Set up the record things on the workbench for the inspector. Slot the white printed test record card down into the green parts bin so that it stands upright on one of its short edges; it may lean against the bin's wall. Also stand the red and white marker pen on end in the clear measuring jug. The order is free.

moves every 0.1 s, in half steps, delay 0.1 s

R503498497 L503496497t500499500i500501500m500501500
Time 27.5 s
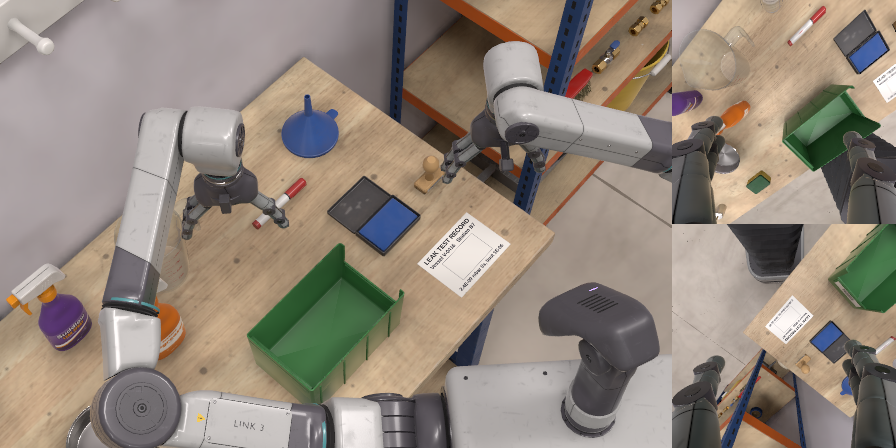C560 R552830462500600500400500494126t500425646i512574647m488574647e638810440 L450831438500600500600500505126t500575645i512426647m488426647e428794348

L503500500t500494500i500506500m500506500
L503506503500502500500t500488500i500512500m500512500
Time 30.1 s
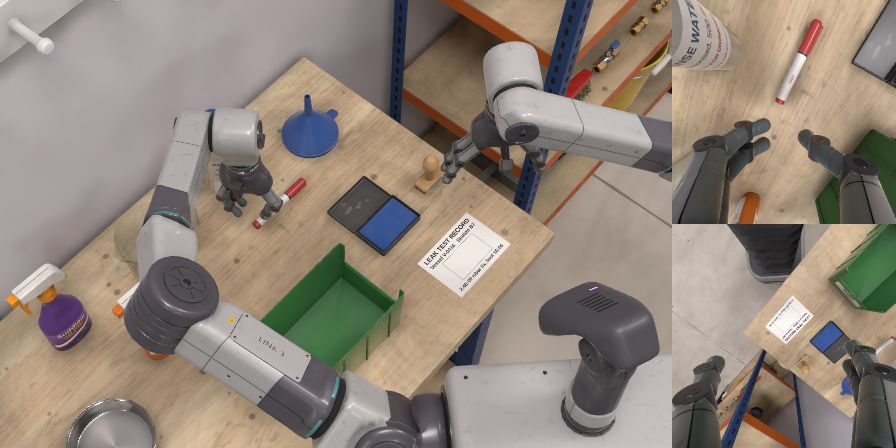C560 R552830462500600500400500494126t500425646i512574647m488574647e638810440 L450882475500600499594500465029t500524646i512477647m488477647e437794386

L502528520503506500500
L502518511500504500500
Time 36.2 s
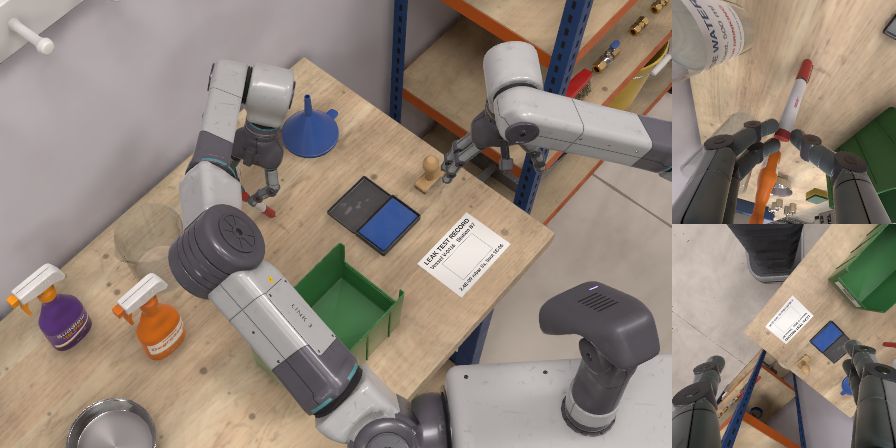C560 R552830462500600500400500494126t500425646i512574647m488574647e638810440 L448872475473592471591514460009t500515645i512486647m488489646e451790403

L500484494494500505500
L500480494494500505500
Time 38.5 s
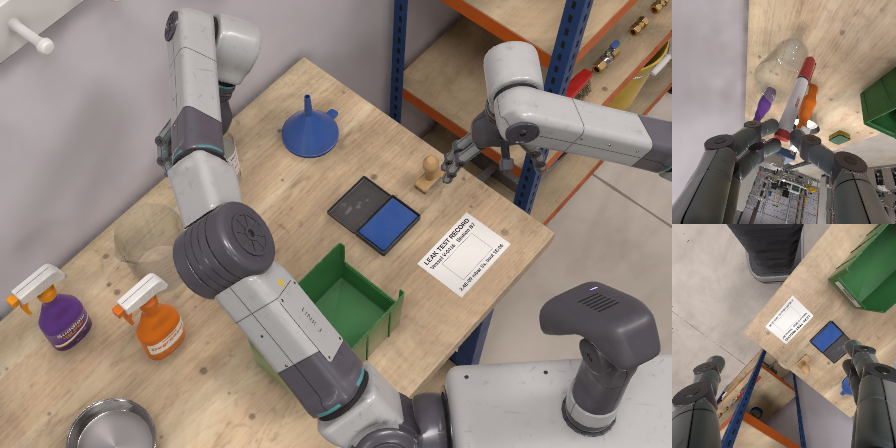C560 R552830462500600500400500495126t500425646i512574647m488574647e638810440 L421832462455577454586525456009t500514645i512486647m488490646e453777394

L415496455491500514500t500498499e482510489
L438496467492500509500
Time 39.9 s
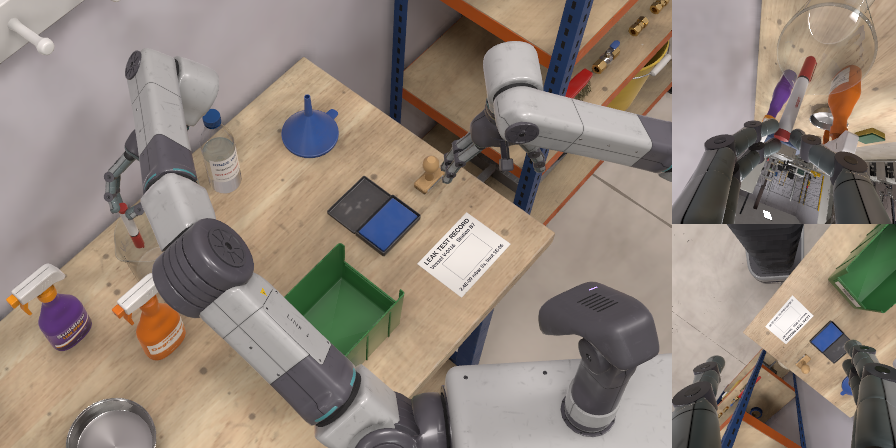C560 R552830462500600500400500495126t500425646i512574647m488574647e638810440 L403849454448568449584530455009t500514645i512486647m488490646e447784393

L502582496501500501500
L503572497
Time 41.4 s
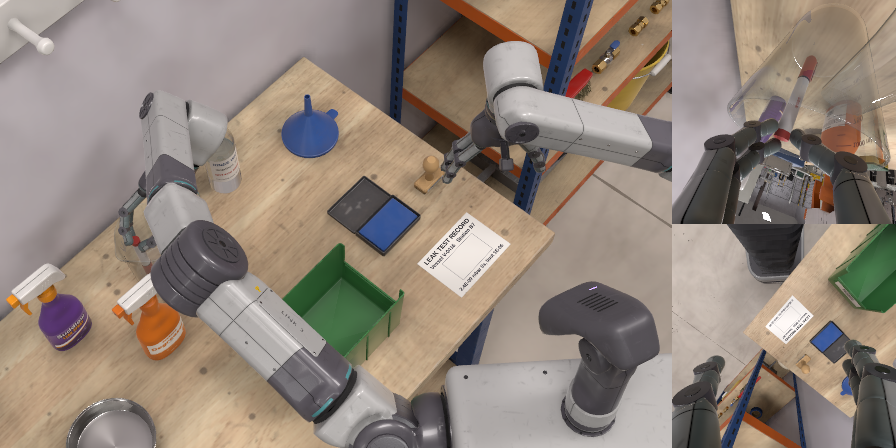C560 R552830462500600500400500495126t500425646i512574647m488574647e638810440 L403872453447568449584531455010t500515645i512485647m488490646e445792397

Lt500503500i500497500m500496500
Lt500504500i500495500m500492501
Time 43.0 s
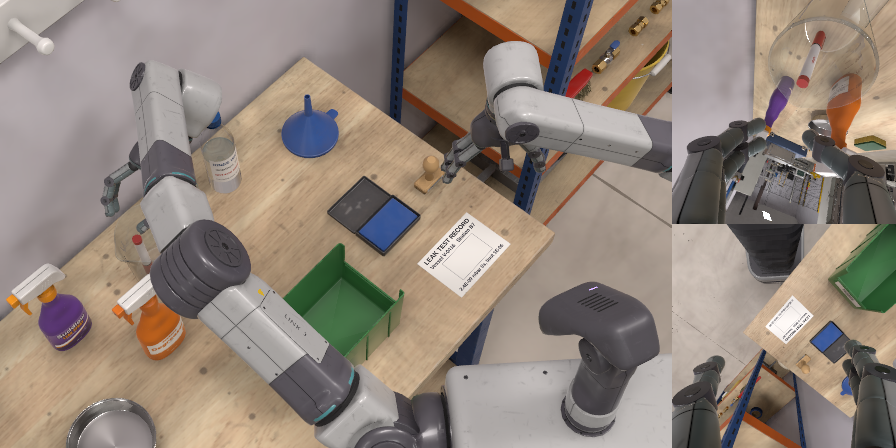C560 R552830462500600500400500495126t500425646i512574647m488574647e638810440 L403849453448569450584531455039t500529646i512472647m488472647e447783392

hold
hold
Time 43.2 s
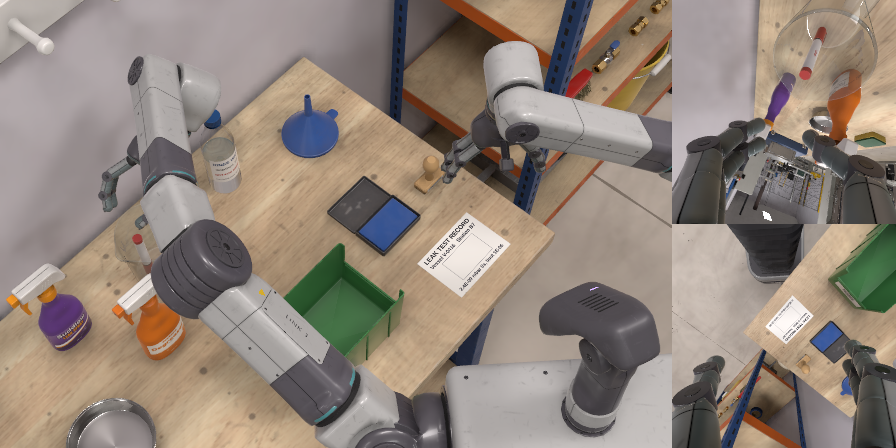C560 R552830462500600500400500495126t500425646i512574647m488574647e638810440 L403847453448569450584531455040t500529646i512472647m488472647e447783392

hold
hold
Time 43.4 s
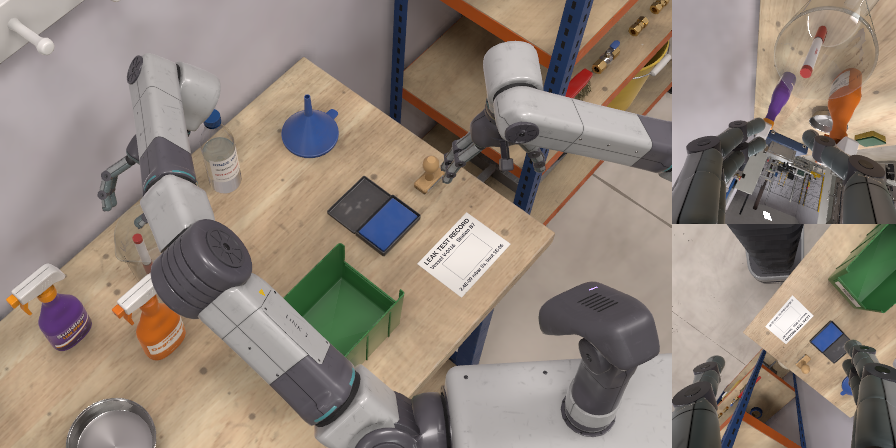C560 R552830462500600500400500495126t500425646i512574647m488574647e638810440 L403847453448569449584531455040t500529646i512472647m488472647e447783392

L503496497
hold
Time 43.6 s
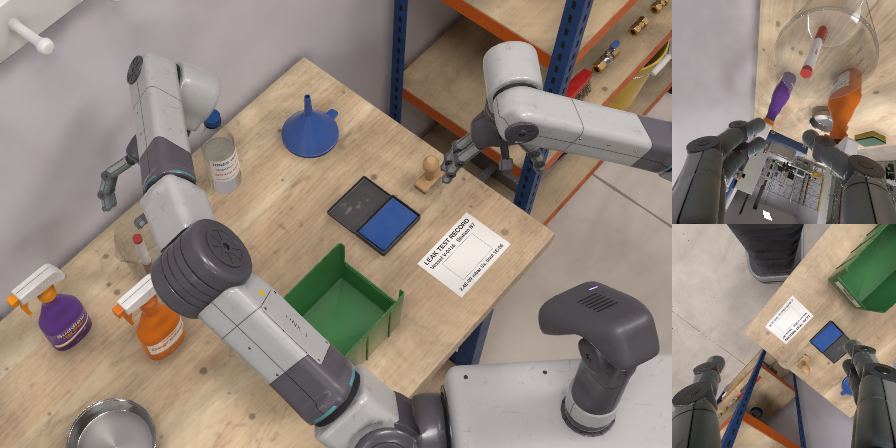C560 R552830462500600500400500494126t500425646i512574647m488574647e638810440 L403847453448568449584531455040t500529646i512472647m488472647e447783392

R501500499t500504500i500496500m500496500
R500506500500498503500t500510500i500490500m500490500e503502500
R497516500498496507500t500512500i500489500m500489500e513500499
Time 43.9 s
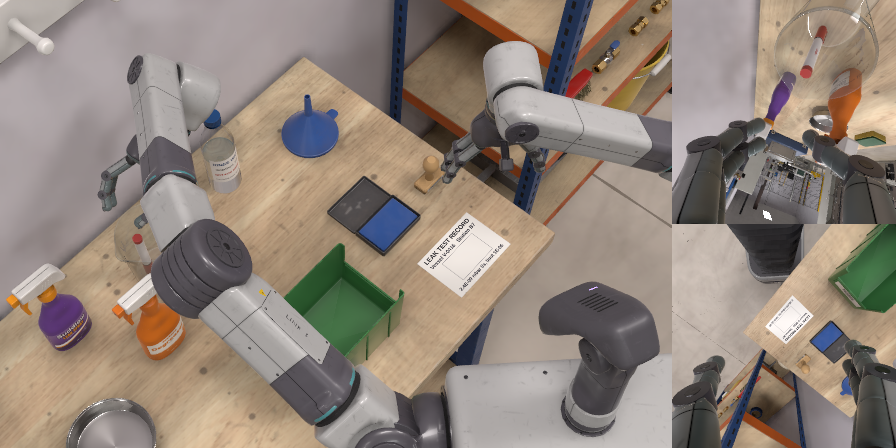C560 R552830462500600500400500494126t500427646i512571647m488571647e638810440 L403847453448568449584531455040t500529646i512472647m488472647e448783392

R496526504498496513500t500510500i500489500m500489500e523498498
R493534507496494517500t500508499i500489499m500489499e526500499
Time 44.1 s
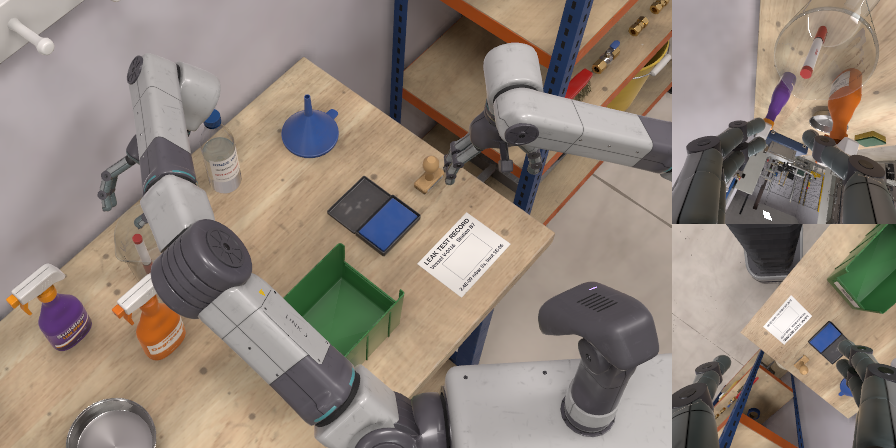C560 R551833462497600499400497493111t500436646i512563647m488563647e641809440 L403847453448569449584531455040t500529646i512472647m488472647e448783392

R490540506496492517500t500506500i500489500m500489500e524512500
R488544508496492517500t500506500i500489500m500489500e517530504
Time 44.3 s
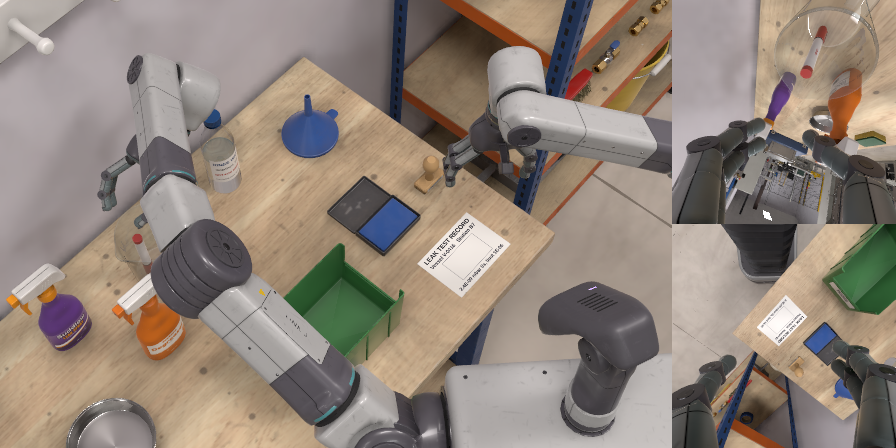C560 R550837463491600497401490490099t500440646i512557647m488557647e644810440 L403847453448568449584531455040t500529646i512472647m488472647e448783392

R487544509496492520500t500506500i500488500m500488500e515540505
R488544508496492520500t500507500i500489500m500489500e517542504
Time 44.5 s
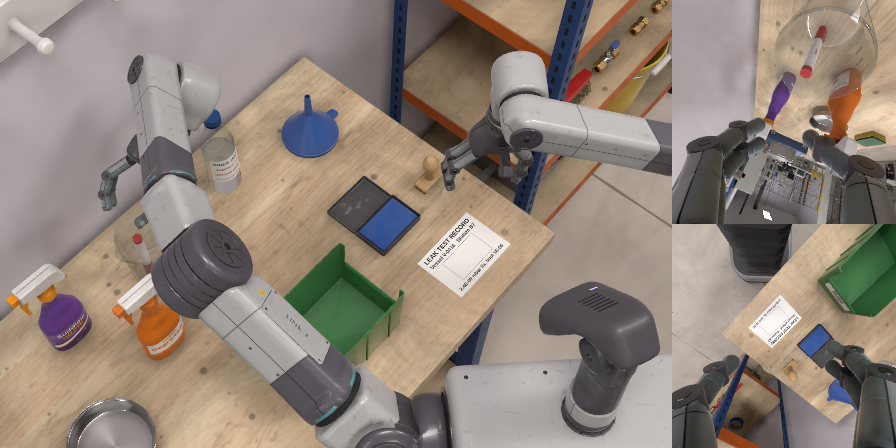C560 R548842464485599496402484488090t500443646i512551647m488551647e646814440 L403847453448569449584531455040t500529646i512472647m488472647e447783392

R490544509496492520500t500508500i500488500m500488500
R490544509496492520500t500508500i500488500m500488500
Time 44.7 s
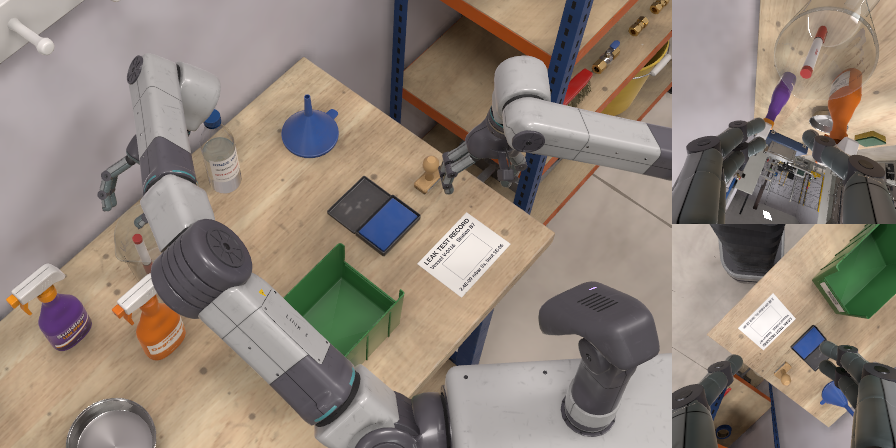C560 R546847465478597493404477485079t500447646i512544647m488544647e648818440 L403847453448568449584531455040t500529646i512472647m488472647e447783392

R488546508496492520500t500509500i500488500m500488500
R488544508495494518500t500509500i500488500m500488500e506558500
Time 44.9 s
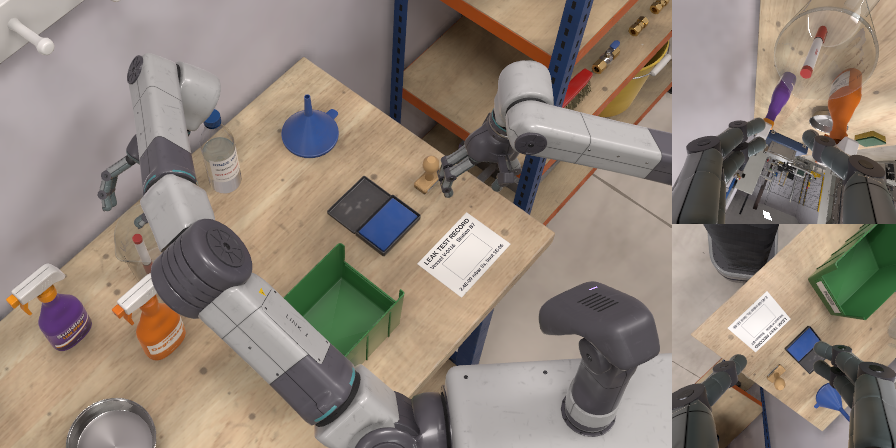C560 R544852467471595491406470483067t500452646i512537647m488537647e650824440 L403847453448569449584531455040t500529646i512472647m488472647e447783392

R488544508495492518500t500509500i500494500m500494500
R488546508496492520500t500510500i500495500m500495500
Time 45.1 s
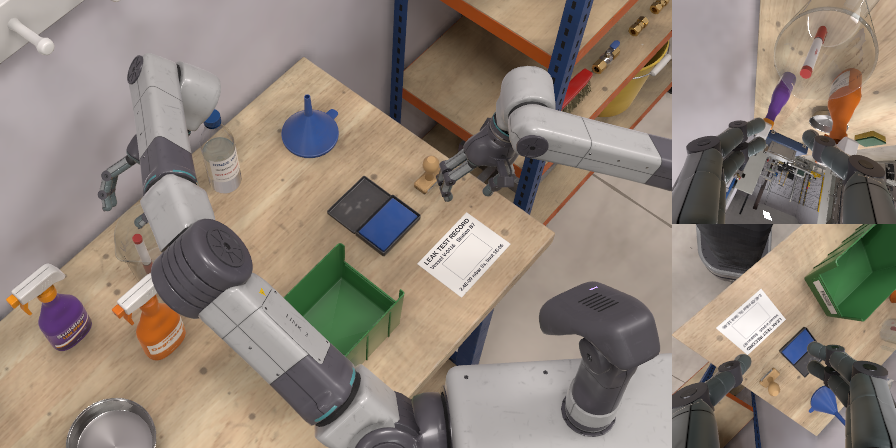C560 R543857468466593488409464481055t500458646i512530647m488530647e650830440 L403847453448569449584531455040t500529646i512472647m488472647e447783392

R487544509498492518500t500512500i500496500m500496500
R488544508498492518500t500512500
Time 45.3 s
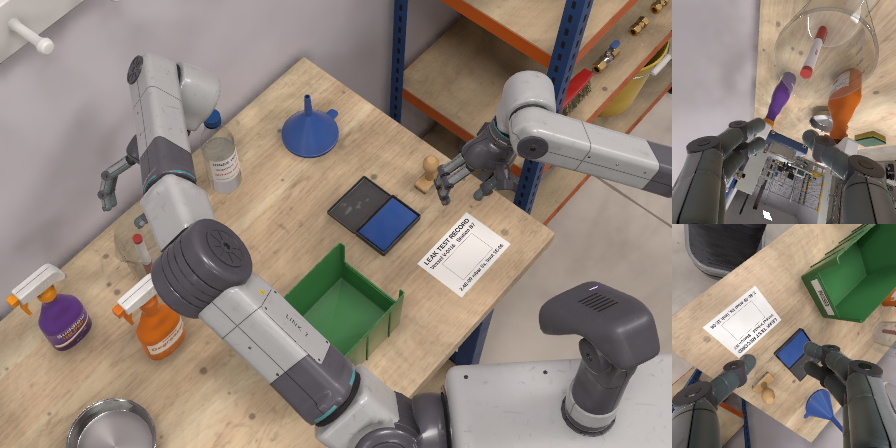C560 R541862469459590486412457479048t500463646i512528647m488528647e651835440 L403847453448569449584531455040t500529646i512472647m488472647e447783392

R488544508496492520500t500505499i500494499m500494499
R490546509496494520500t500502500i500499500m500499500
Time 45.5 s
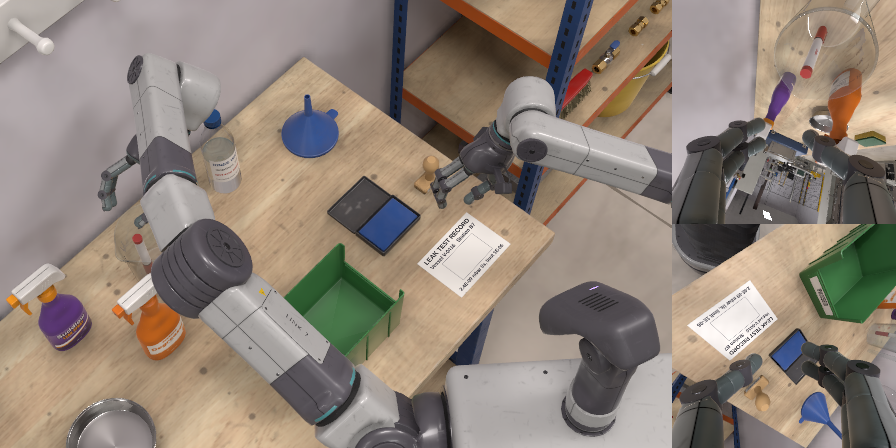C560 R539867470454587484416451477038t500471646i512526647m488526647e652840439 L403847453448569449584531455040t500529646i512472647m488472647e447783392

R488544511496494517500t500502500
R487546509496492517500
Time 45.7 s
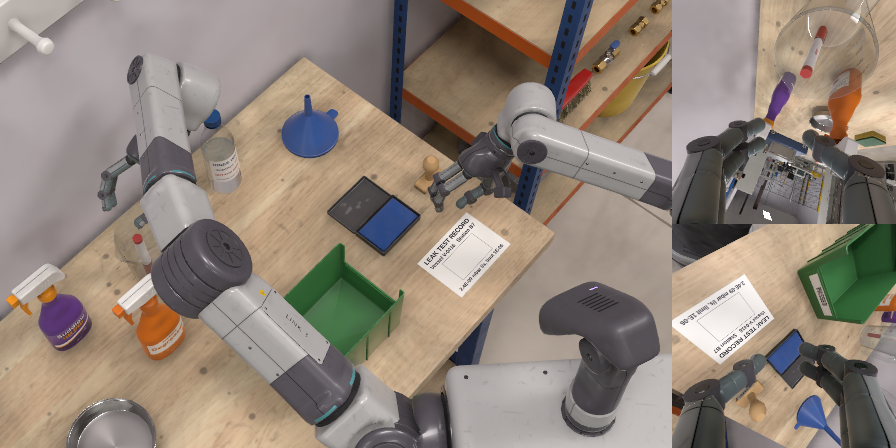C560 R538872471449584481420445476036t500471646i512524646m488524646e652844438 L403847453448569449584531455040t500529646i512472647m488472647e447783392

R485544508496492520500
R488544508496492520500
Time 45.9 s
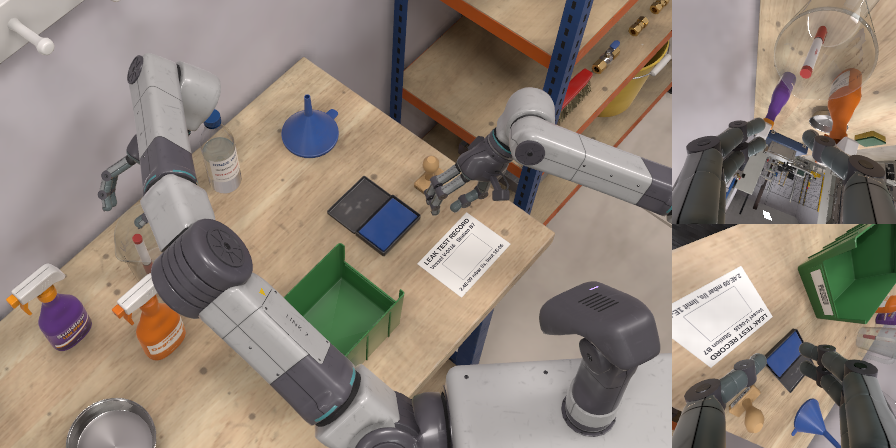C560 R536877472444580478424440474035t500473646i512525647m488525647e651849437 L403847453448569449584531455040t500529646i512472647m488472647e447783392

R490540509498492518500
R490536506498494515500e490526495
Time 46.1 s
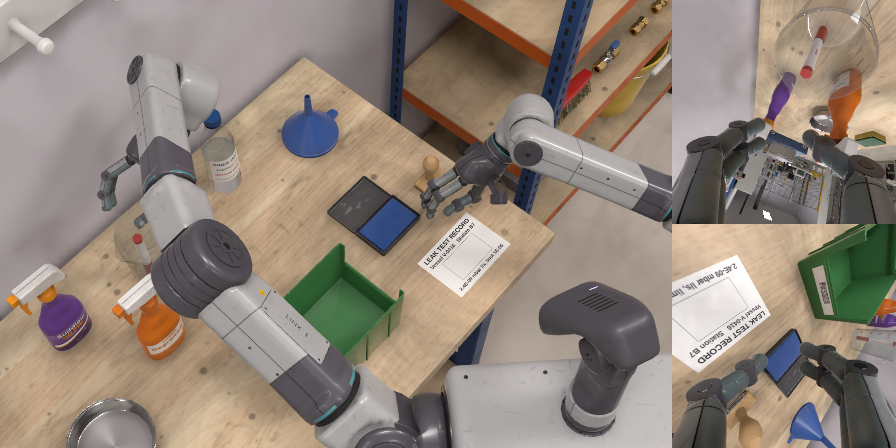C560 R534882473440576475429435473034t500473646i512525647m488525647e651853436 L403847453448569449584531455040t500529646i512472647m488472647e447783392

R494526502497496511500
R497514500498498507500
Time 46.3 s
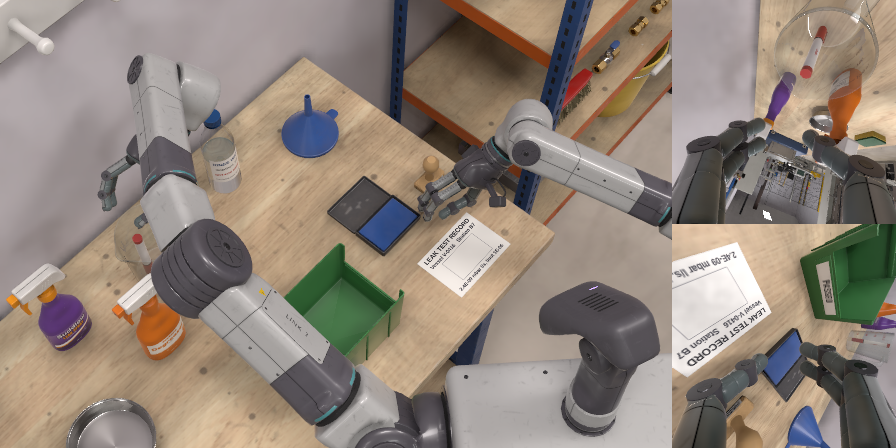C560 R533886474436572473433431472034t500473646i512525647m488525647e650855436 L403847453448569449584531455040t500529646i512472647m488472647e447783392

hold
R501498499
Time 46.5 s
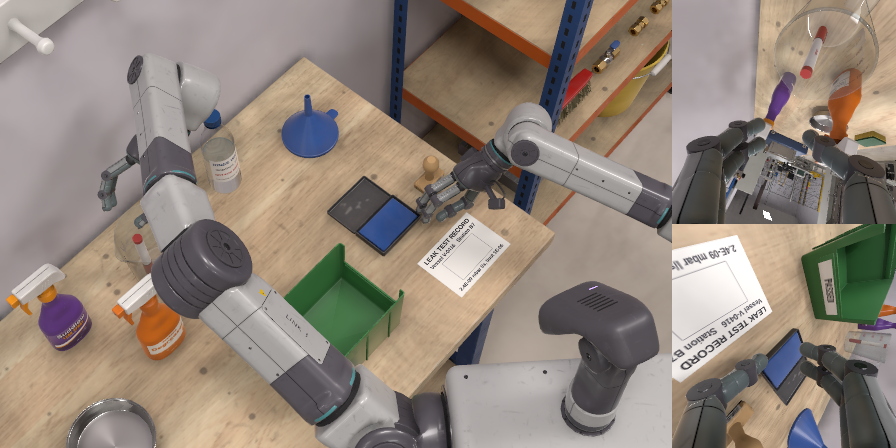C560 R533887474435571472435429472034t500473646i512525647m488525647e650855435 L403847453448569449584531455040t500529646i512472647m488472647e447783392

hold
hold
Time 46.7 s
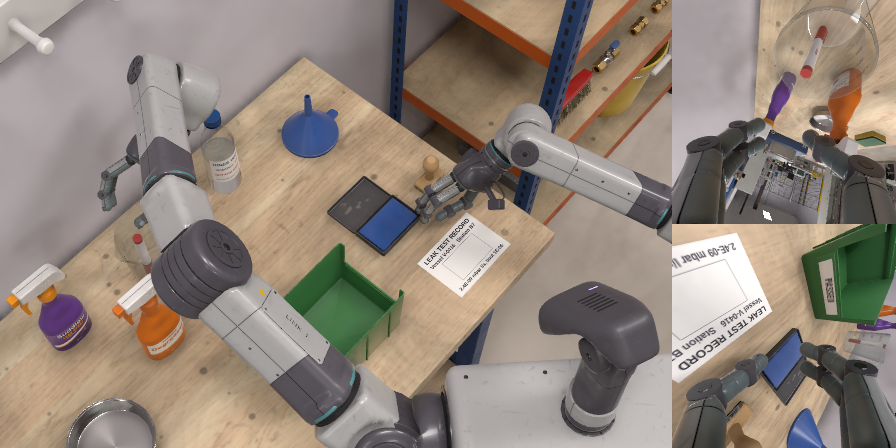C560 R533887474435571472435429472034t500473646i512525647m488525647e650855435 L403847453448569449584531455040t500529646i512472647m488472647e447783392

hold
hold
R504494496
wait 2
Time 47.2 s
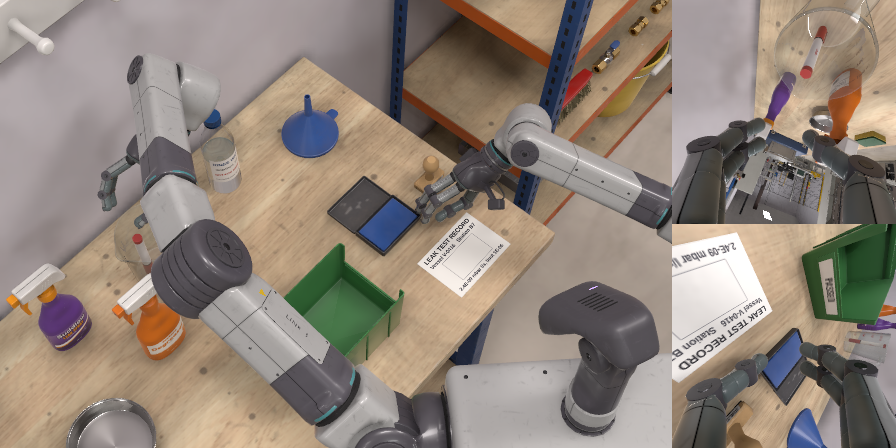C560 R533887474435571472435429472034t500473646i512525647m488525647e650855435 L403847453448569449584531455040t500529646i512472647m488472647e447783392

hold
R501508499
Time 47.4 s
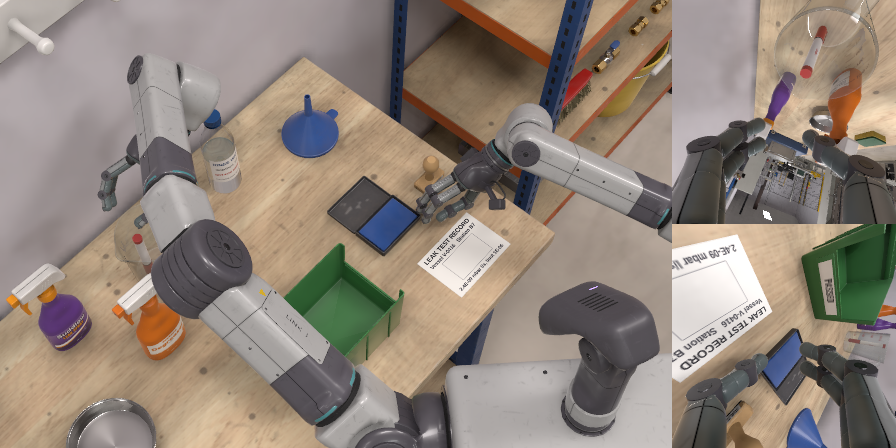C560 R533887474435571472435429472034t500473646i512525647m488525647e650855435 L403847453448569449584531455040t500529646i512472647m488472647e447783392

R501522499
R501538499
